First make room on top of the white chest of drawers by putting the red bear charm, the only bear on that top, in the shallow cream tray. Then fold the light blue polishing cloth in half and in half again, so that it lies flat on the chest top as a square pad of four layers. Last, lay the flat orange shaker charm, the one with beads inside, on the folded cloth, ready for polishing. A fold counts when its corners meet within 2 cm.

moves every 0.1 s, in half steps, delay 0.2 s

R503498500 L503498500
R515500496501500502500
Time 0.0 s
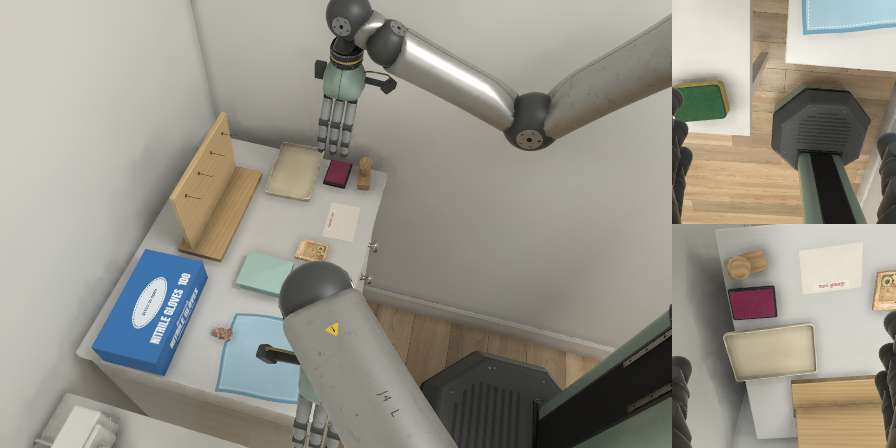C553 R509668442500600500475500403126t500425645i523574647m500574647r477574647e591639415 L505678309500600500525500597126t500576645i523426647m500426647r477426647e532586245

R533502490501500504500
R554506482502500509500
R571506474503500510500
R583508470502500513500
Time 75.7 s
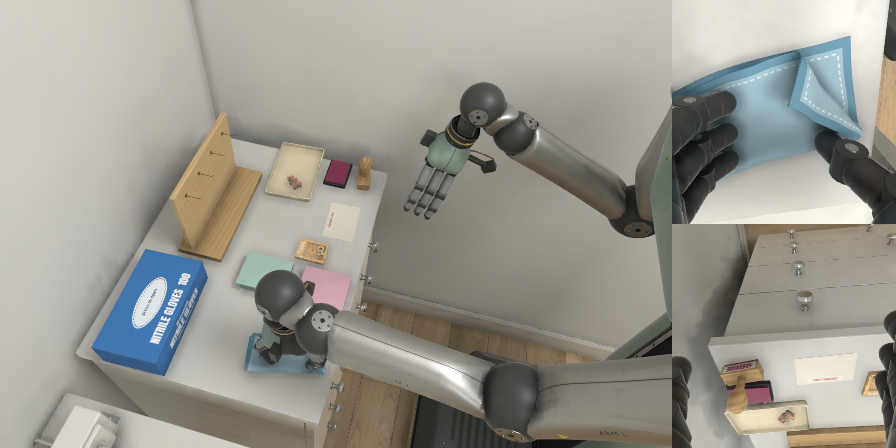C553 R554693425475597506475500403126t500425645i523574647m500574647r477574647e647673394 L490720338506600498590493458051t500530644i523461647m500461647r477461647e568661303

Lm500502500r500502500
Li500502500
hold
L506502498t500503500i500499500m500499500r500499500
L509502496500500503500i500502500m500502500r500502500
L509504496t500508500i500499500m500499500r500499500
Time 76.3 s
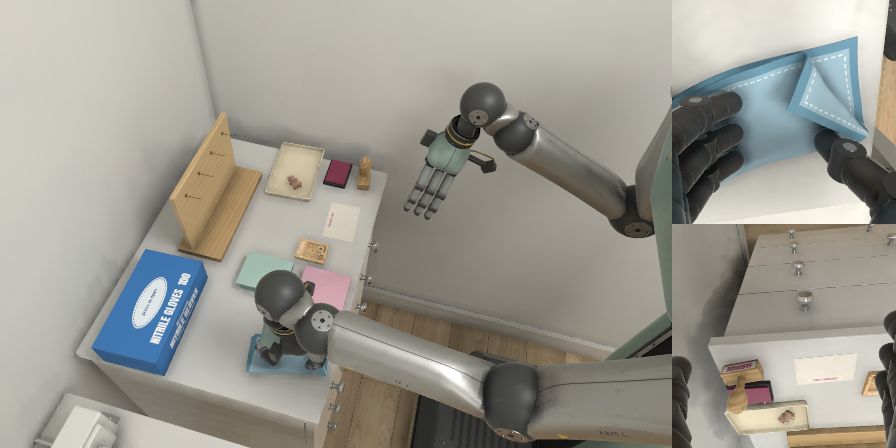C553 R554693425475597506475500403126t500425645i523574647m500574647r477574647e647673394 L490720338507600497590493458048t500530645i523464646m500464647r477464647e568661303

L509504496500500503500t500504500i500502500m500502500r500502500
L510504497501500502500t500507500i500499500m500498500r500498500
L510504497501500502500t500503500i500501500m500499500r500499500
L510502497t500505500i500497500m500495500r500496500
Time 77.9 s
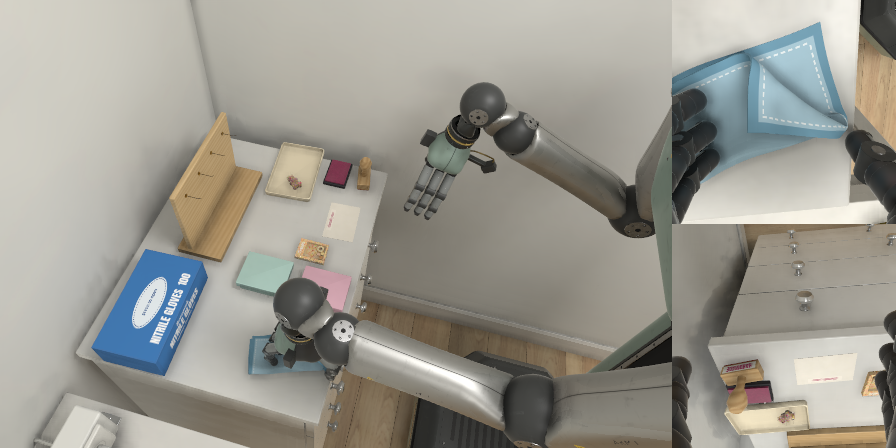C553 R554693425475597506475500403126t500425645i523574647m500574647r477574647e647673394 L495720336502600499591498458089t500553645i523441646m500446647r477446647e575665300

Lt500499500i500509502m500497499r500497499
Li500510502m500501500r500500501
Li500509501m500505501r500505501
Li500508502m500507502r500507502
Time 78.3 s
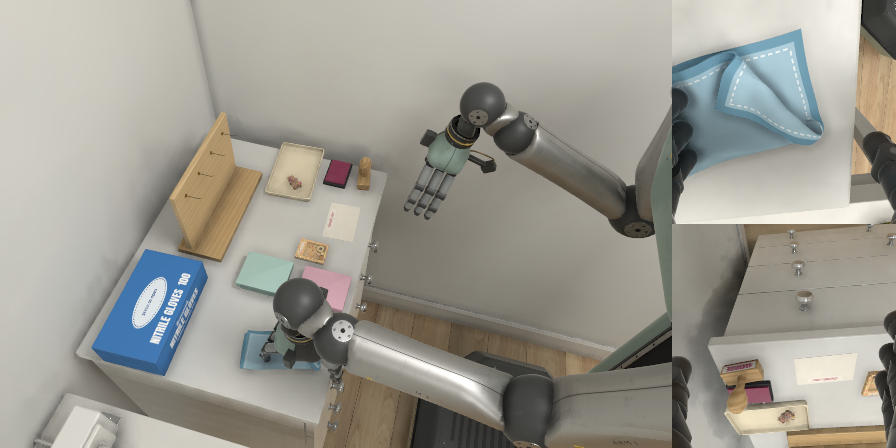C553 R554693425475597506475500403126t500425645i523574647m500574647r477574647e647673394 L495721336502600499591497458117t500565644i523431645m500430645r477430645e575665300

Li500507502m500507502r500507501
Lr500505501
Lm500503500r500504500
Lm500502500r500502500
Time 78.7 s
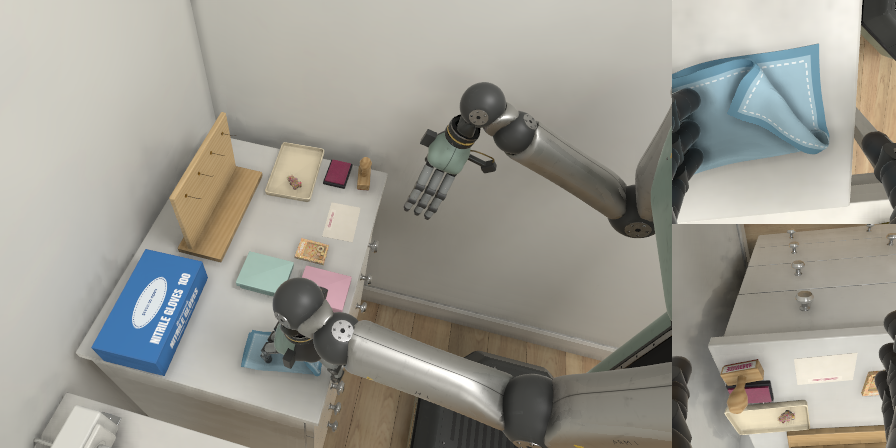C553 R554693425475597506475500403126t500425645i523574647m500574647r477574647e647673394 L494720336502600499591497458111t500564644i523438646m500435646r477435646e575665300

Lt500499500m500502500
hold
L502502499499504498500
L500504500499510498500
L496504501499514498500
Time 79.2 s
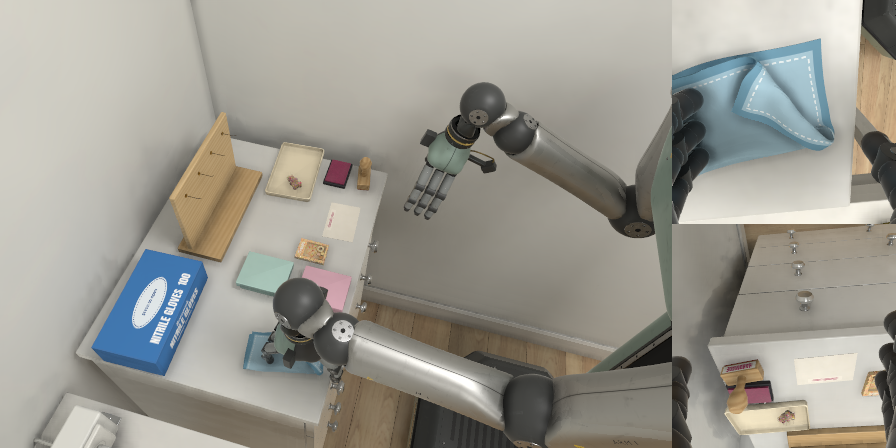C553 R554693425475597506475500403126t500425645i523574647m500574647r477574647e647673394 L494720336502600499591498458108t500564645i523439647m500438647r477438647e575665300

L496504501499518498500
L496504501499520498500i500501500
L497504502498518497500m500499500
L498494501498512497500
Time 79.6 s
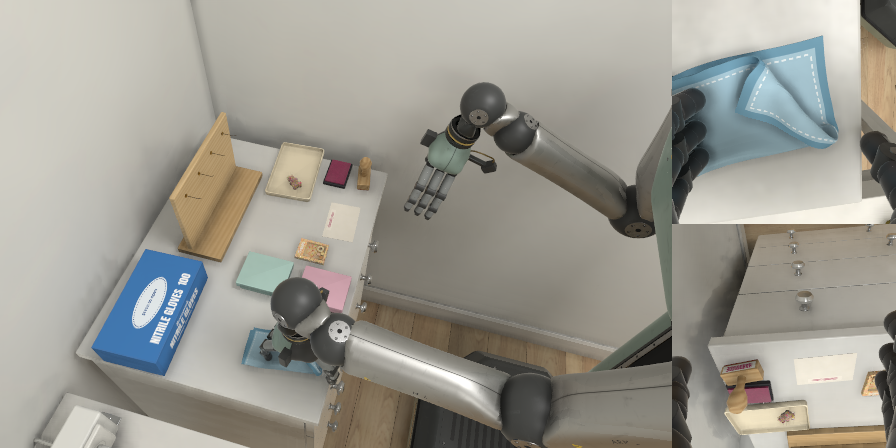C553 R554693425475597506475500403126t500425645i523574647m500574647r477574647e647673394 L493720336502600499586498449107t500563645i523440647m500439647r477438647e574665300

L503480500i500500501
L502470503499498498500t500499500i500501500m500501500r500501500
L502470506499490498500t500495501i500502500m500503500r500503500
L502480509499480498500t500498500i500500499m500501500r500502500
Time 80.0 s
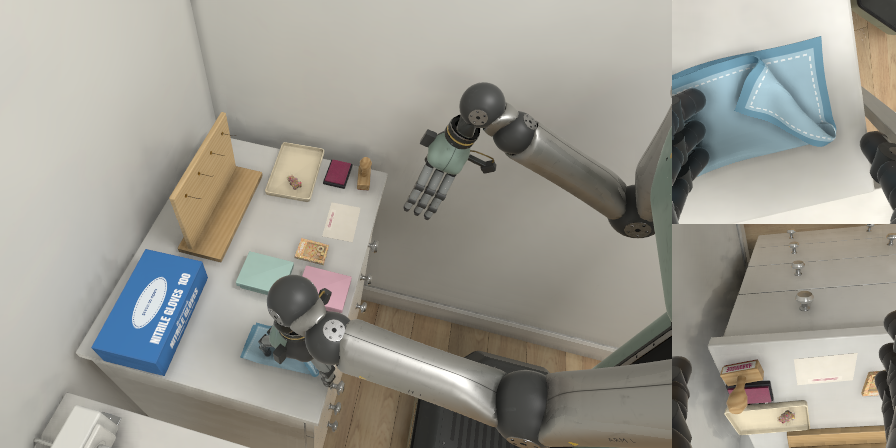C553 R554694425475597506475500403126t500425645i523574647m500574647r477574647e647673394 L492719337503600498581497442107t500563645i523440647m500438647r477438647e573664301

L500490510499472498500t500496500i500502500m500504500r500504500
L500494510499468498500t500494500i500504500m500505500r500505500
L503496510499466498500t500497500i500505500r500505500
L503496510500466500500t500495500i500507500m500506500r500507500
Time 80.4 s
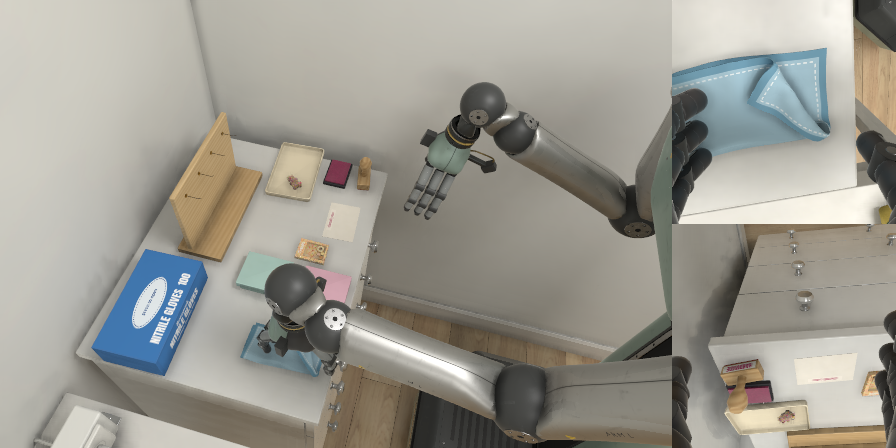C553 R554693425475597506475500403126t500425645i523574647m500574647r477574647e647673394 L493715338504600498587496451103t500561645i523441647m500440647r477440646e572663303

L501496512500466500500t500493500m500508500
L501496512499466498500t500491500i500506500m500511500r500508500
L501496512499468498500t500491500i500508500m500511500
L501498512499468498500t500493500i500510500m500511500r500507500
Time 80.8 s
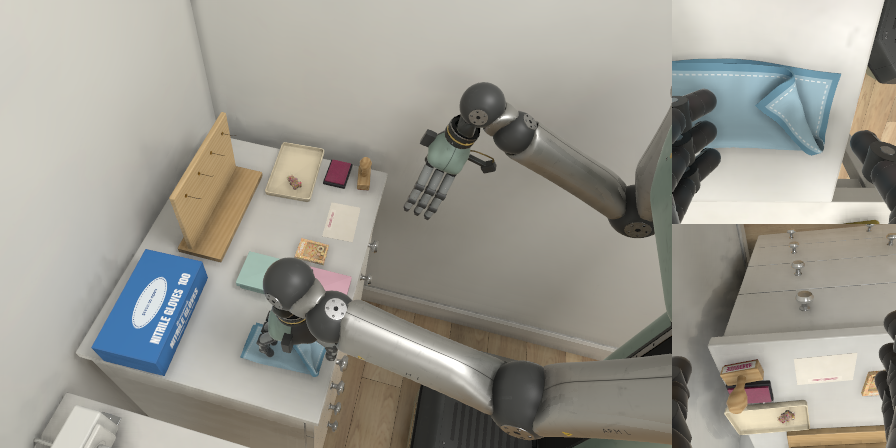C553 R554693425475597506475500403126t500425645i523574647m500574647r477574647e647673394 L493714341505600499597495478090t500555645i523448647m500447647r477448646e571663304

L504500512500466500500t500493500i500511500m500505500r500509500
L504498509502470499500t500493500i500511500m500505500r500511500
L503498508502474499500t500493500i500505500m500505500r500505500
L501498504500482500500t500492500i500504500m500505500r500505500
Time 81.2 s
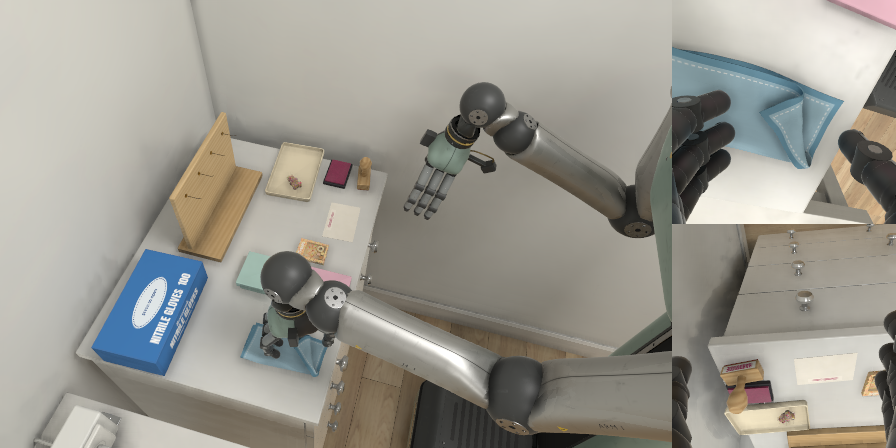C553 R554693426475597506475500403126t500425645i523574647m500574647r477574647e647673394 L493714344507600500600493504070t500547645i523458647m500459647r477456646e570662305

Lt500496500i500502500m500505500r500504500
Lt500495500m500503500
Lt500496500i500503500m500503500
Lt500490498i500506499m500505499r500504499
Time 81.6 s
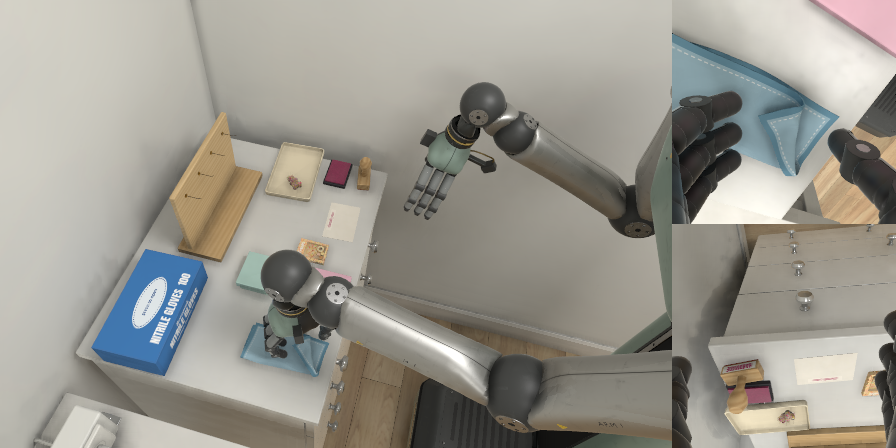C553 R554693426475597506475500403126t500425645i523574647m500574647r477574647e647673394 L493714345507600501598493517059t500540645i523464647m500463647r477462646e570662306

L503504498t500499500i500501500m500501500r500501500
L505516496500498503500i500499500m500499500
L505524494t500502501
L505524494499498506500i500499500m500499500
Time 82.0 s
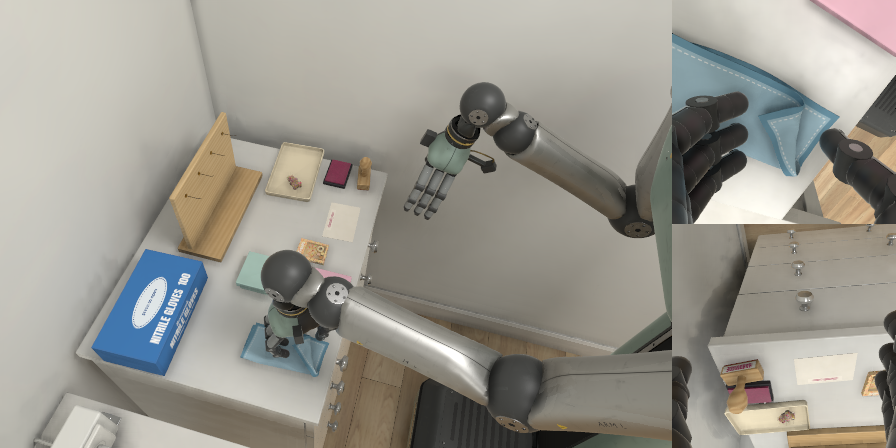C553 R554693425475597506475500403126t500425645i523574647m500574647r477574647e647673394 L493714345507600501598493517048t500533644i523468646m500468646r477467646e570662306

L504518495t500496500i500503500m500503500r500503500
Lt500497499i500501500m500501500r500501500
L504500499t500497499i500502500m500502500r500501500
L506498501502500499500t500498500i500502500m500502500r500502500
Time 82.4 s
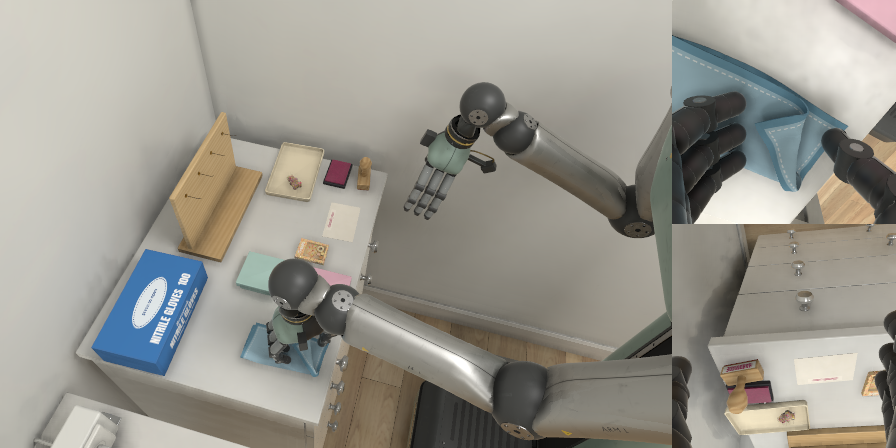C553 R554693425475597506475500403126t500425645i523574647m500574647r477574647e647673394 L493719344504600500598496519051t500535645i523466647m500466646r477466646e572663304

L507498500t500496500i500505500m500505500r500506500
Li500505500r500509500
L506498498499500498500t500493500i500507500m500507500r500511500
L506496498t500491500m500509500r500505500
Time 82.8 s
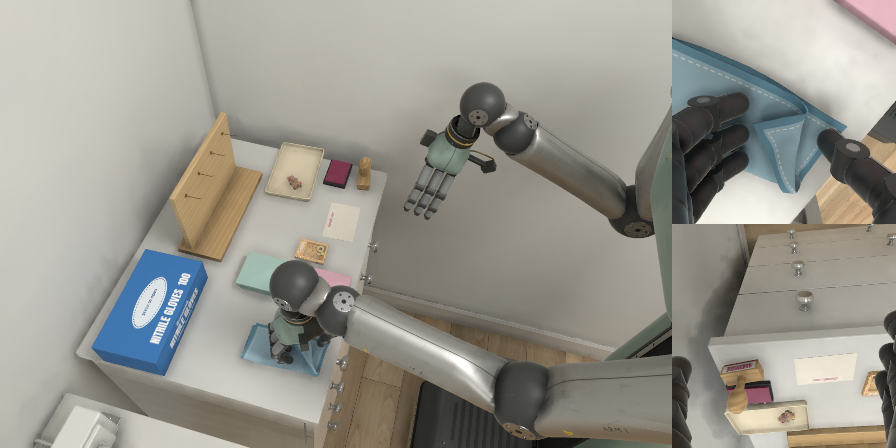C553 R554693425475597506475500403126t500425645i523574647m500574647r477574647e647673394 L494719344505600501598495519046t500532645i523468647m500468646r477468646e573663304

L506496501t500489500i500507500m500511500r500505500
L506496501t500491500i500508500m500506500r500505500
L506496501501500502500t500490500i500511500m500505500r500508500
L507496500500500503500t500496500i500507500m500505500r500505500
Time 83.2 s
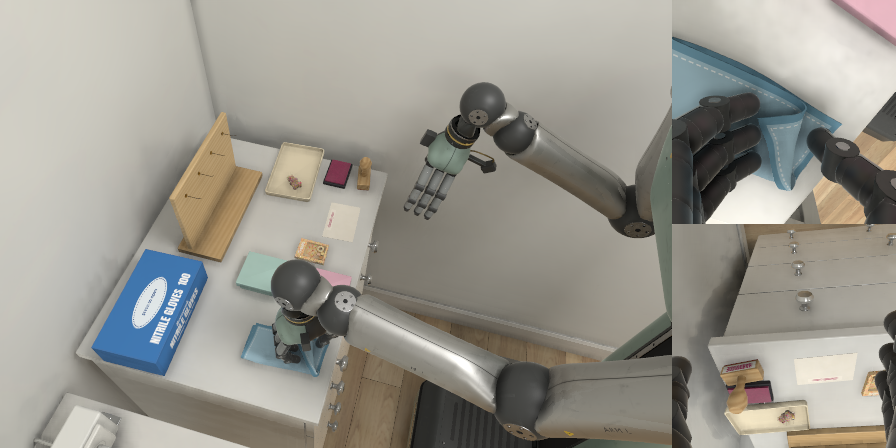C553 R554693425475597506475500403126t500425645i523574647m500574647r477574647e647673394 L495719344505600501598495519031t500525645i523475647m500477647r477477646e573664304

L507496500499500506500t500496500i500505500r500505500
L506496498499500508500t500496500i500505500m500505500r500505500
Lt500496500i500505500m500505500r500505500
L503498500500500503500t500496500i500505500m500505500r500505500
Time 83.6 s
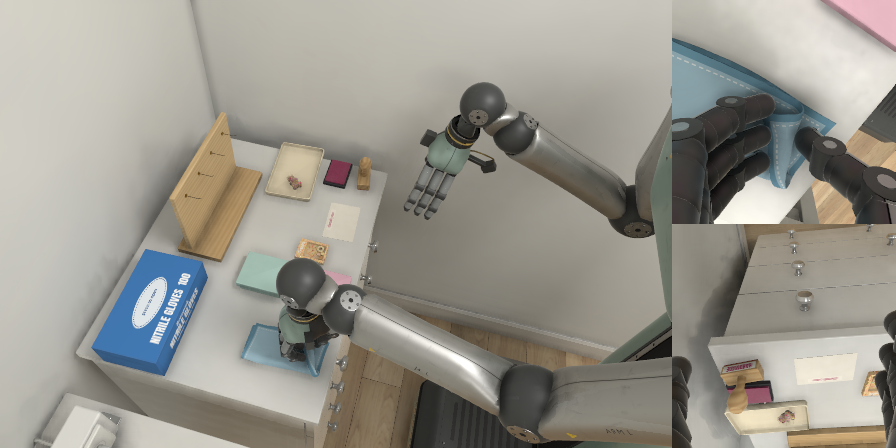C553 R554693425475597506475500403126t500425645i523574647m500574647r477574647e647673394 L496719345504600500598496519015t500516645i523485647m500483647r477484646e575664303

Lt500496500i500505500m500505500r500505500
L502498499t500496500i500505500m500505500r500505500
Lt500496500i500505500m500505500r500505500
Lt500496500i500506500m500505500r500505500
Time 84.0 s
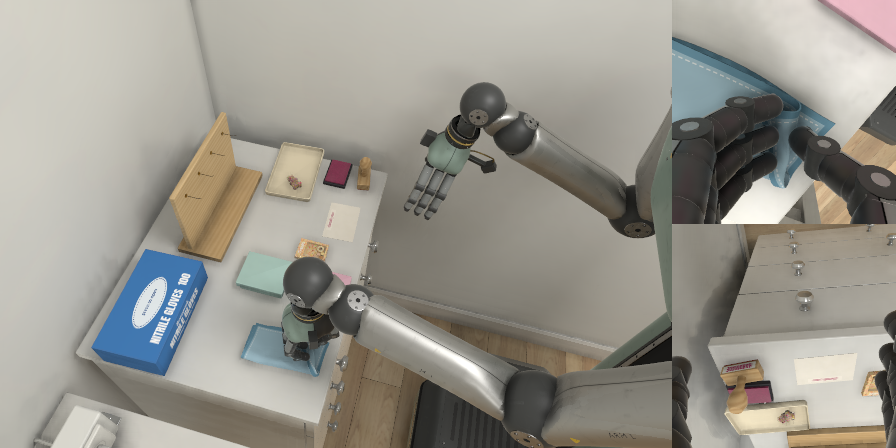C553 R554693425475597506475500403126t500425645i523574647m500574647r477574647e647673394 L496718345500600500598500519005t500512645i523490647m500490647r477490647e576665302

L502498499t500496500i500506500m500505500r500505500
Lt500495500i500505500m500506500r500505500
Lt500495500m500506499r500505500
Lt500494500
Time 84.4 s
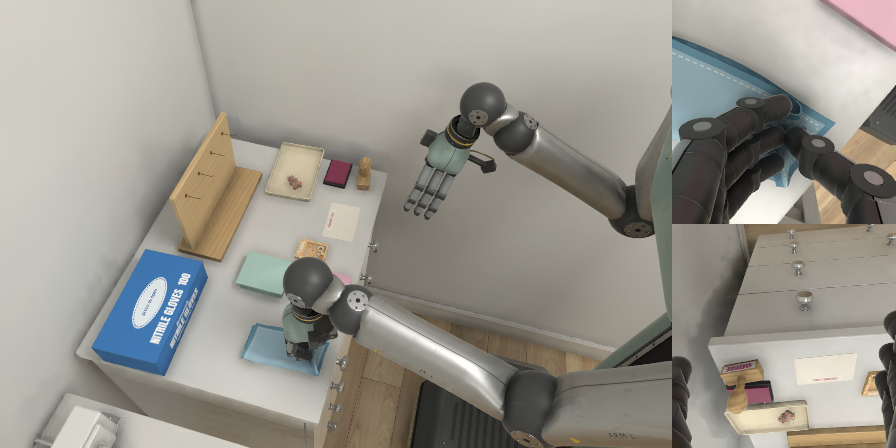C553 R554693425475597506475500403126t500425645i523574647m500574647r477574647e647673394 L496718345500600500598500519000t500509645i523496647m500494647r477495647e576665302

Lt500496498i500502499r500501499
Lt500495497i500502499m500507497r500502499
Lt500494497
L504500499
L510502500
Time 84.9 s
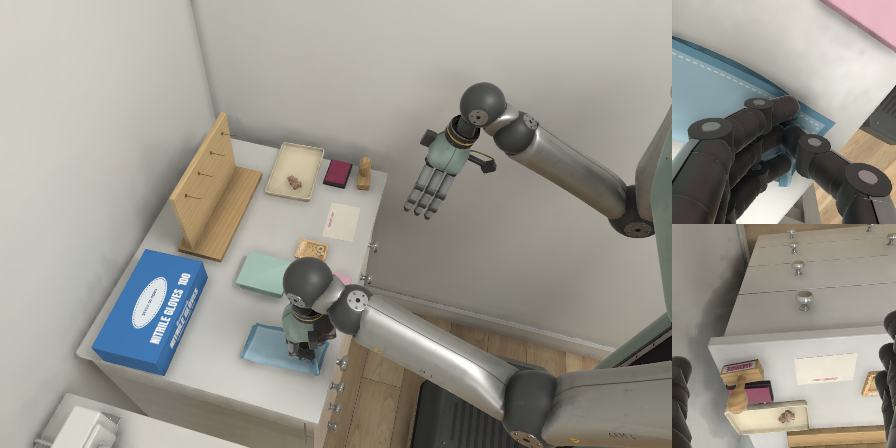C553 R554693425475597506475500403126t500425645i523574647m500574647r477574647e647673394 L496718345500600500598500519000t500507646i523501646m500494649r477500646e576665302

L517504502t500495498
L521502502
L523500500
L523500500
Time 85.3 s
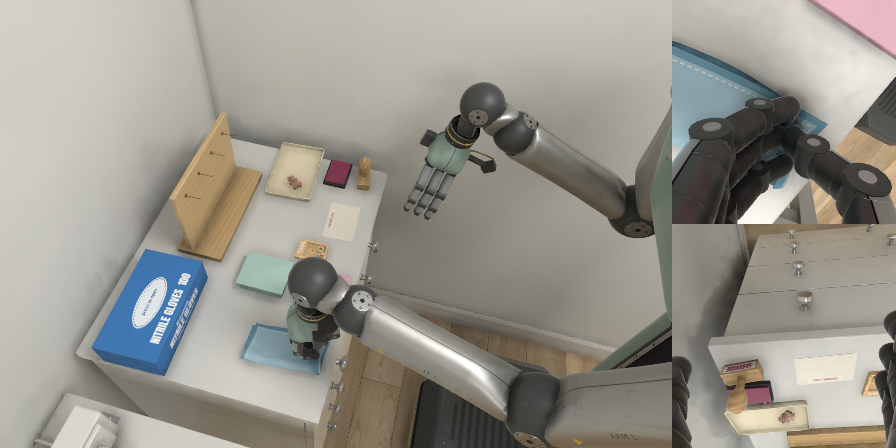C553 R554693425475597506475500403126t500425645i523574647m500574647r477574647e647673394 L498719345500600500598500519000t500507646i523501646m500494648r477501646e577666301

L523500500
L523498500
L521498502
L523500500
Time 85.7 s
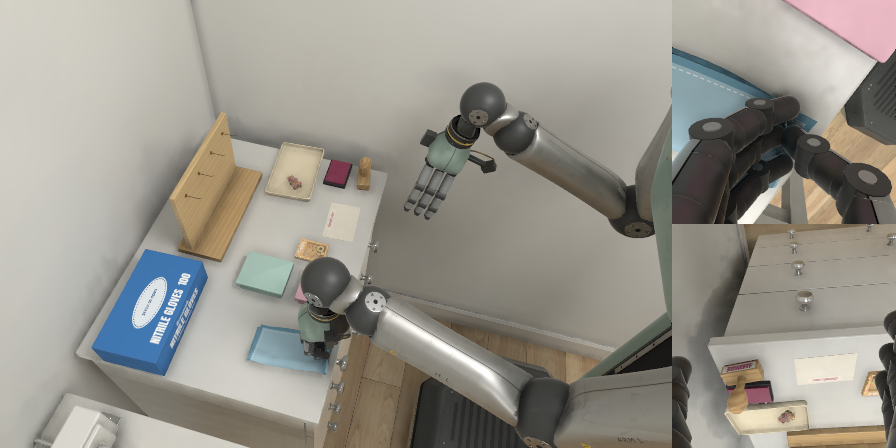C553 R554693425475597506475500403126t500425645i523574647m500574647r477574647e647673394 L504719345500600500598500519000t500507646i523501646m500494649r477501646e581667300

L518498501
hold
hold
hold
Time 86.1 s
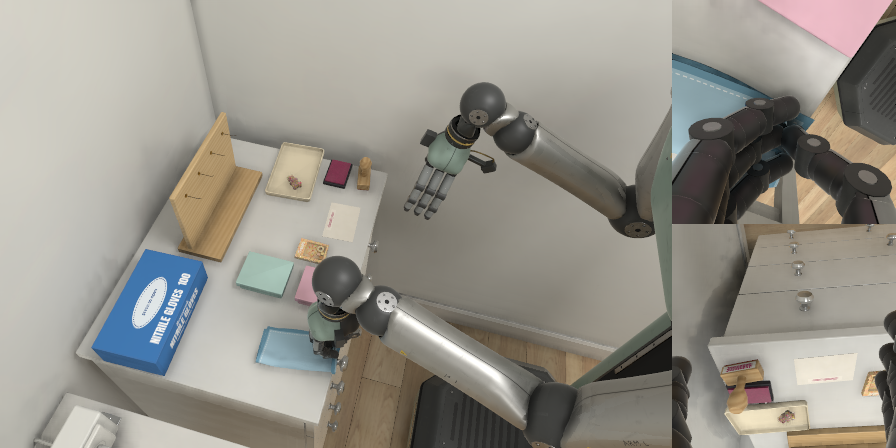C553 R554693425475597506475500403126t500425645i523574647m500574647r477574647e647673394 L507719346500600500598500519000t500507646i523501646m500494649r477501646e584669299

L504490499
L506482501t500496498i500499500m500506497r500499500
L506480501t500501499i500494500m500501498r500494500
L507480500t500499499i500495500m500503498r500495500
L507480500t500502500i500493501m500500499r500493501
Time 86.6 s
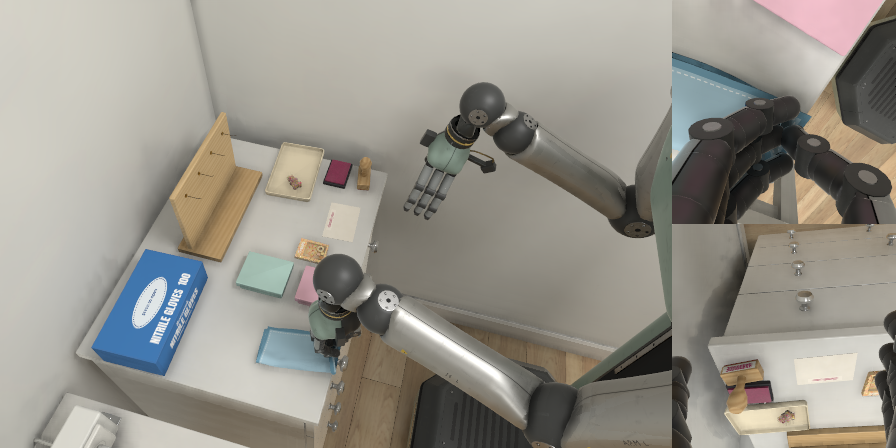C553 R554693425475597506475500403126t500425645i523574647m500574647r477574647e647673394 L508717346500600500598500519000t500507646i523501646m500493649r477501646e584669299

L504480499t500500499i500496501m500501499r500497501
L504480499t500503500i500494501m500498499r500495501e502500509
L504482499t500506500i500493500m500495499r500493500
L504488499t500510500i500490500m500492499r500490500
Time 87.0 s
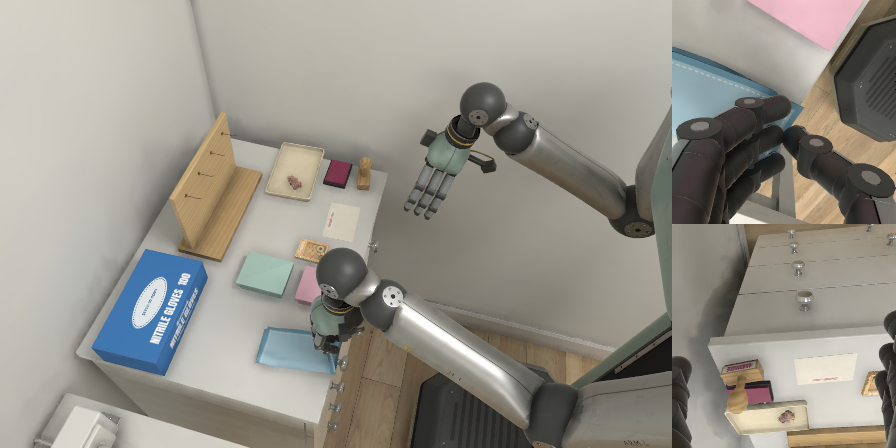C553 R554693425475597506475500403126t500425645i523574647m500574647r477574647e647673394 L509713346500600500598500519000t500508645i523495647m500492648r477495646e584669299

Lt500512500i500489500m500489500r500488500
Lt500512500i500488500m500488500r500488500
hold
hold
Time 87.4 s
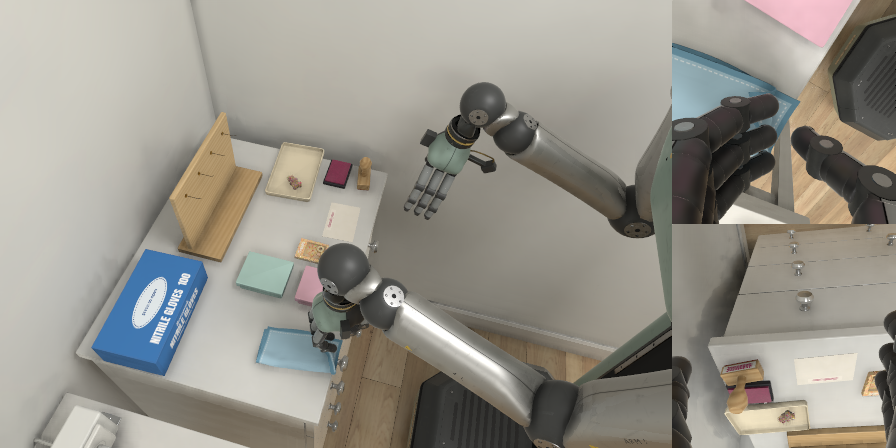C553 R554693425475597506475500403126t500425645i523574647m500574647r477574647e647673394 L509711346500600500598500519012t500516645i523485647m500486647r477486647e585669300

hold
L488508497500504500500
L475516494502506499500t500501500m500499500r500499500
L472518493500506497500t500504500i500496500m500496500r500496500
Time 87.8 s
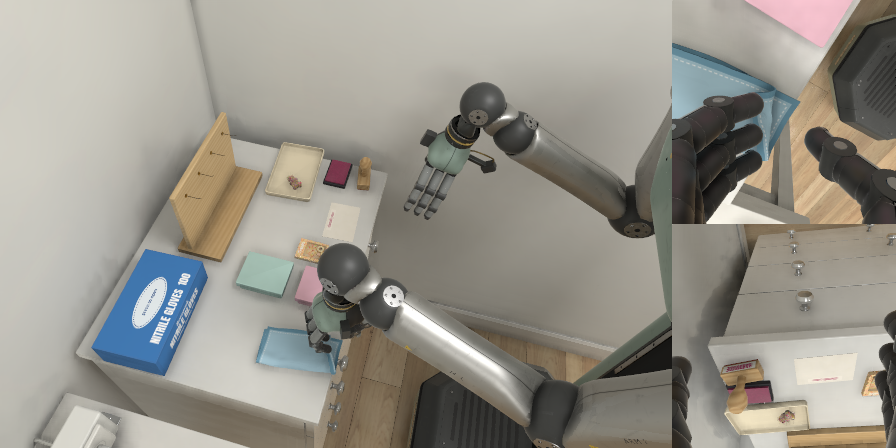C553 R554693425475597506475500403126t500425645i523574647m500574647r477574647e647673394 L509711346500600500598500519028t500524645i523477647m500477647r477478647e585669300

L476514495t500506500i500494500m500495500r500494500
L488508497500502500500i500495500m500495500
Lm500497500
hold
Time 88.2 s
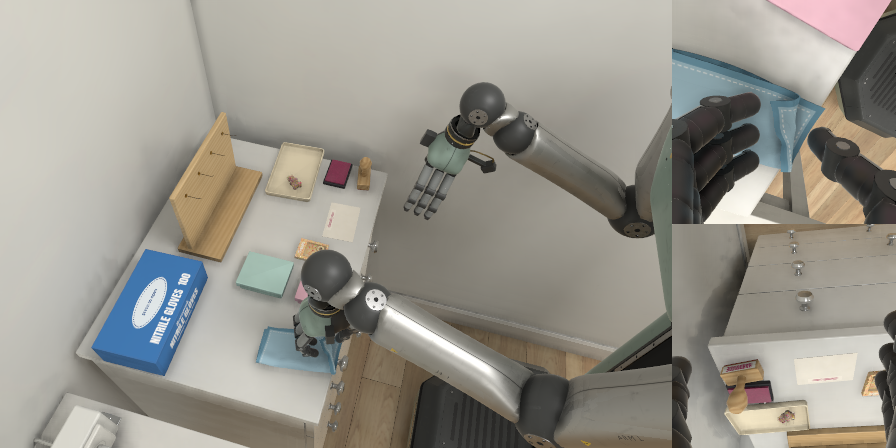C553 R554694426475597506475500403126t500425645i523574647m500574647r477574647e647673394 L504715345502600500599498515035t500527645i523474647m500474647r477475647e581667301

hold
L492502499502500499500t500499500i500501500m500501500r500502500
L483506500502500496500t500497500i500502500m500502500
L480508500501500494500t500497499m500501500r500501500
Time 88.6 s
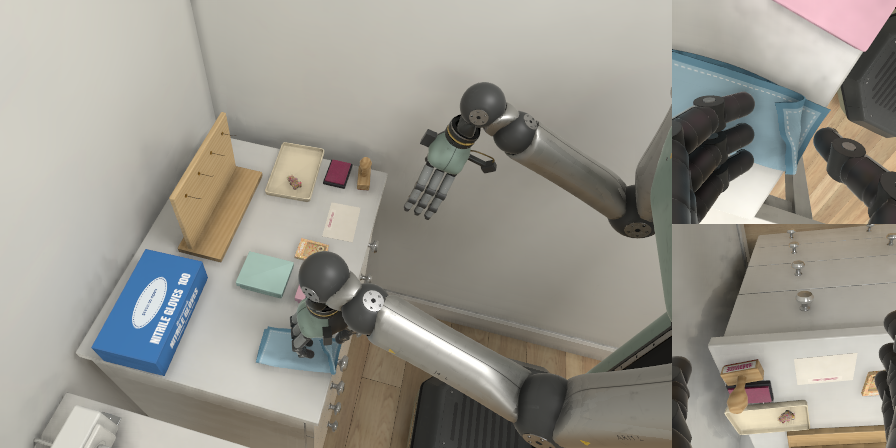C553 R554693425475597506475500403126t500425645i523574647m500574647r477574647e647673394 L503715345502600500599498514041t500530645i523472647m500472647r477471647e581667301

L480508500501500494500t500493498i500504499m500504499r500503499
L481508502t500497500i500503500m500503500r500503500
L483508500500500497500t500496499i500502499
L484508499501498494500t500491498i500505499m500505499r500505499
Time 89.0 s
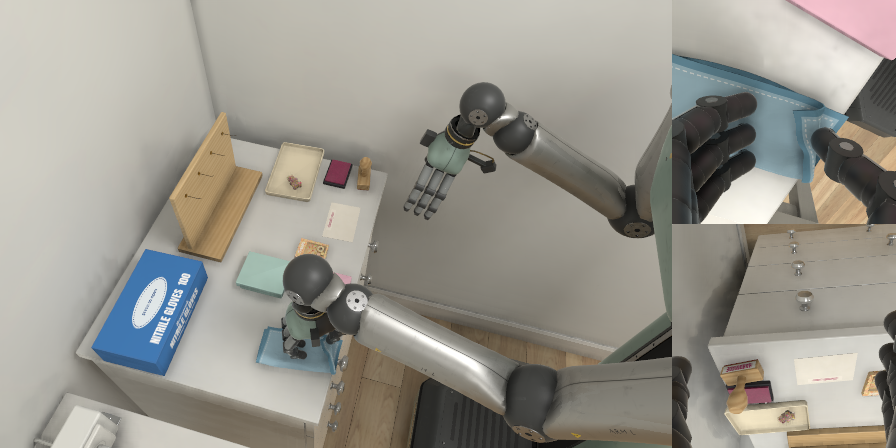C553 R554694426475597506475500403126t500425645i523574647m500574647r477574647e647673394 L499717346506600501599494514036t500527645i523474647m500473647r477473646e576665304

L484506502t500498500i500502500m500502500r500502500
L481506502500500497500t500501500i500499500m500501500r500501500
L483504500500500497500t500500501i500500501m500501500r500501500
L492502499t500501500m500501500r500501500
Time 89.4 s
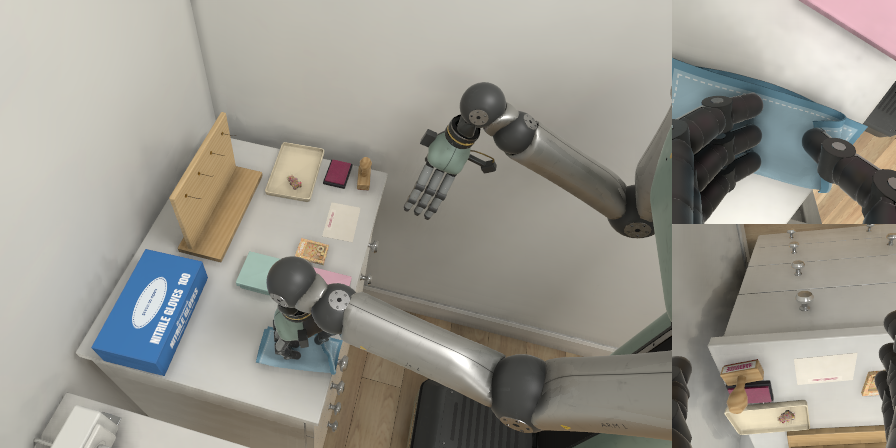C553 R554693425475597506475500403126t500425645i523574647m500574647r477574647e647673394 L495719346509600501598491515025t500521644i523478646m500478646r477478646e571662306

L500500500501500504500t500502500i500499500m500499500r500499500
Lt500507500i500495500m500495500r500495500
L503500498500500503500t500504501i500497501m500498501r500498501
L502498499500500503500t500506501i500494501m500495501r500495501
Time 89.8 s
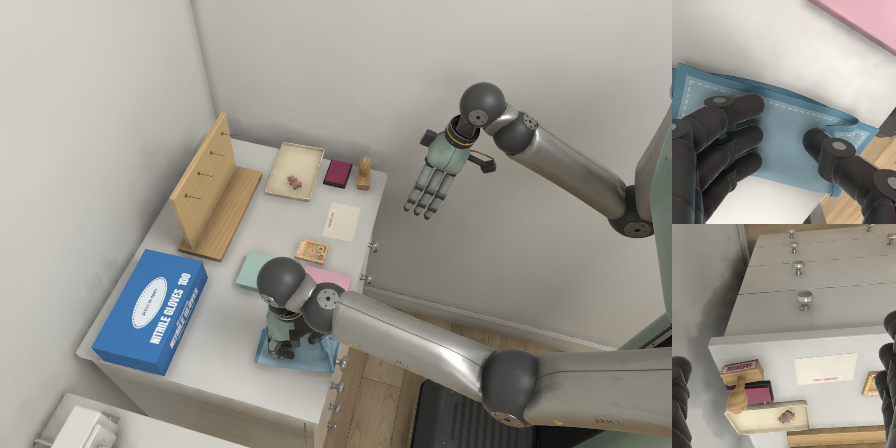C553 R554694426475597506475500403126t500425645i523574647m500574647r477574647e647673394 L492720346509600502598491515027t500522644i523478646m500478646r477478646e569661307

L502498499500500503500t500503500m500497500r500498500
L502500499t500505500i500492500m500494500r500494500
L502500499500500503500t500501500i500496500m500499500r500499500
Lt500504500i500493500m500496500r500496500
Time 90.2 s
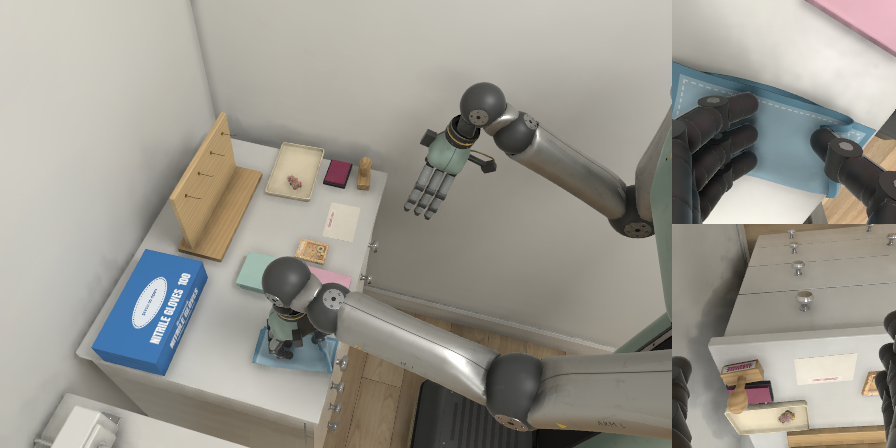C553 R554693426475597506475500403126t500425645i523574647m500574647r477574647e647673394 L492720346507600501599493515037t500528645i523473647m500474647r477474647e570661306

Lt500502500m500498500r500498500
Lt500506500i500492500m500495500r500495500
Lt500502500i500496500m500498500r500498500
L502500499500500503500t500505500i500493500m500496500r500495500
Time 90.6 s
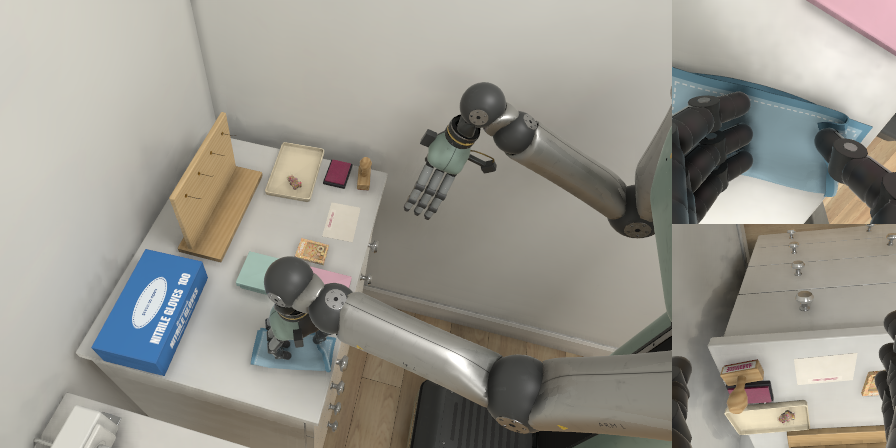C553 R554693425475597506475500403126t500425645i523574647m500574647r477574647e647673394 L492720346505600501599494515043t500531645i523468646m500470647r477470647e570662306

Lt500502500i500496500r500498500
Lt500505500i500493500m500495500r500495500
Lt500502500i500496500m500497500r500497500
Lt500505500i500494500m500495500r500495500
